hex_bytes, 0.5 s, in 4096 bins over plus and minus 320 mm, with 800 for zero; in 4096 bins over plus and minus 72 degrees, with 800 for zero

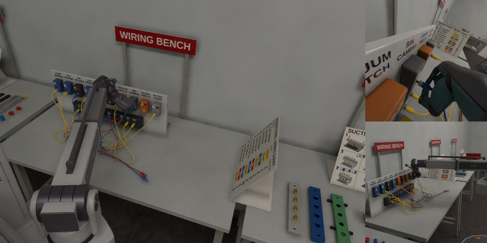R -247 881 1299, 9 96 28, 95 0 -31, 0, tips 18 36 103, 19 60 105, 7 32 70, -8 29 64, -18 31 57. Base. Camera 1047, 4 58 81, 100 -6 0

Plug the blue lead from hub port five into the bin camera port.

814804806800800800FF280280D7FA8087EC7EF800800800800800800800800800800800800
